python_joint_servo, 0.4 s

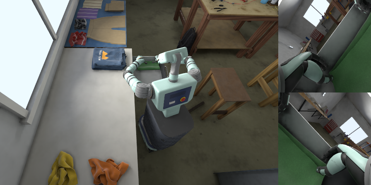R joints 73 47 -71 92 45 -86 117, 651 -174 712, 20 -6 -98, 93 -29 21, 22, tips 13 22 105, 18 56 105, 3 57 106. L joints 78 25 -64 63 40 -55 65, 713 27 709, 24 3 -97, -92 31 -22, 23, tips 13 -20 105, 18 -56 105, 3 -55 105. Torso joints 131. Base. Camera -399 516 1932, 48 -23 -85, -35 -94 6
right.servo_j([1.281, 0.822, -1.243, 1.602, 0.786, -1.508, 2.048])
right.gripper.move(0.022)
right.move_thumb(0.013, 0.022, 0.105)
right.move_index(0.018, 0.056, 0.105)
right.move_middle(0.003, 0.057, 0.106)
left.servo_j([1.357, 0.435, -1.110, 1.092, 0.690, -0.964, 1.128])
left.gripper.move(0.023)
left.move_thumb(0.013, -0.020, 0.105)
left.move_index(0.018, -0.056, 0.105)
left.move_middle(0.003, -0.055, 0.105)
torso.move(0.131)
base.move(0.000, 0.000, 0.000)

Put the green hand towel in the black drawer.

right.servo_j([1.358, 0.892, -1.200, 1.722, 0.984, -1.643, 2.042])
right.gripper.move(0.029)
right.move_thumb(0.013, 0.023, 0.104)
right.move_middle(0.003, 0.072, 0.106)
left.servo_j([1.425, 0.500, -1.055, 1.214, 0.898, -1.160, 1.098])
left.gripper.move(0.033)
left.move_thumb(0.013, -0.023, 0.105)
left.move_middle(0.002, -0.080, 0.105)
base.move(0.001, 0.000, -0.001)
